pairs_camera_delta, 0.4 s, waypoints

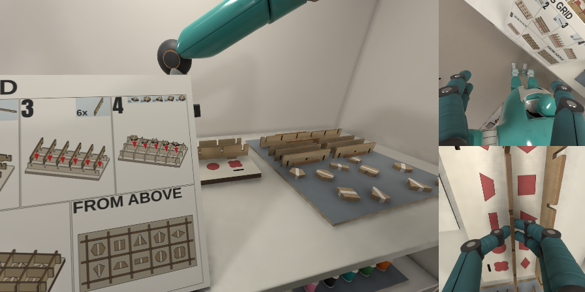R -94 13 455, 1 86 51, -20 -50 84, 0, tips 0 -8 143, 12 9 146, -12 9 146. L -273 -153 -117, 0 91 42, 70 -30 65, 126, tips 0 75 145, 12 -74 147, -12 -74 147. Base. Head -46 25. Camera 267, 0 -91 -42

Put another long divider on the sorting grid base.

R: position x=+0 y=+2 z=+1 rotation rx=+0.0 ry=-0.2 rz=-0.7 thumb thumb_x=+0 thumb_y=+18 thumb_z=-9 index index_x=+0 index_y=-16 index_z=-7 middle middle_x=+0 middle_y=-16 middle_z=-7 | L: position x=+0 y=+0 z=-1 rotation rx=+0.0 ry=+0.0 rz=-0.1 | base forward=+1 left=+0 turn_left=+0.0 | head pan=+0.1 tilt=+0.0
